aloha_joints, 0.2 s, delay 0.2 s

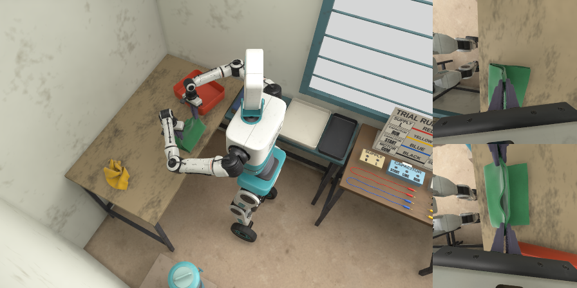R joints 80 29 -87 81 91 -85 -25, 496 -116 904, -12 13 -98, 96 -23 -15, 6. L joints 67 17 -66 76 74 -98 -23, 498 63 904, -12 -12 -98, 96 24 -15, 7. Torso joints 403. Base. Camera -273 875 2596, 28 -44 -85, -88 -47 -4
[1.171, 0.303, -1.156, 1.320, 1.299, -1.712, -0.393, 0.05, 1.393, 0.501, -1.520, 1.408, 1.597, -1.488, -0.431, 0.04, 0.403, 0.000, 0.000, 0.000]

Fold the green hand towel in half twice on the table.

[1.174, 0.235, -1.150, 1.095, 1.310, -1.674, -0.510, 0.05, 1.358, 0.418, -1.510, 1.186, 1.626, -1.494, -0.542, 0.03, 0.403, 0.000, 0.000, 0.000]
